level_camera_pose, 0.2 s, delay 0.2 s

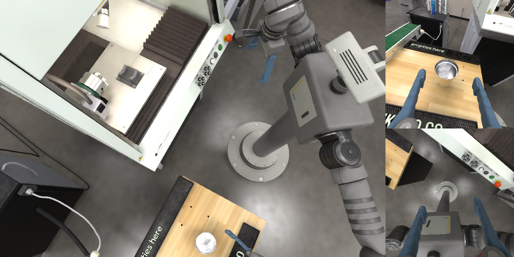R 219 733 454, 0 100 0, -26 0 97, 124. L 108 1060 -196, -75 58 33, 40 0 92, 124. Camera 1220, -1 96 28, 100 1 0
R555683364500600500474500597124 L527765201425558533540500592124

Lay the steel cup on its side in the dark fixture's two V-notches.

L521772201425558533540500592124
